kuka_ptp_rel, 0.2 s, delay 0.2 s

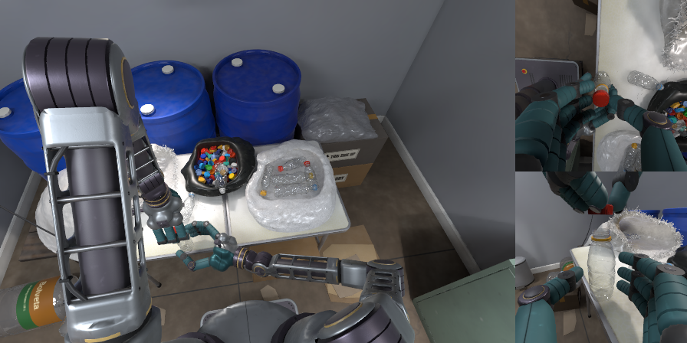R joints 68 118 35 102 62 14 -119, 521 226 83, 45 89 -12, 89 -45 0, 77, tips 0 -55 232, 37 50 234, 0 50 234, -37 50 234. L joints -25 48 -39 125 30 15 150, 528 240 231, 0 0 -100, 100 5 0, 37, tips 0 33 232, 37 -26 234, 0 -32 235, -37 -26 234. Torso joints 231. Camera 48 -11 1223, 57 -9 -81, -15 -99 0

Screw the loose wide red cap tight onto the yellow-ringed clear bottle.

R: GRIP(43.4)
R: SET_thumb({thumb_x 0.0, thumb_y 0.5, thumb_z -0.4})
R: SET_index({index_x 0.0, index_y -7.2, index_z 0.0})
R: SET_middle({middle_x 0.0, middle_y -0.3, middle_z 0.1})
R: SET_ring({ring_x 0.0, ring_y -1.6, ring_z 0.0})
L: GRIP(21.7)
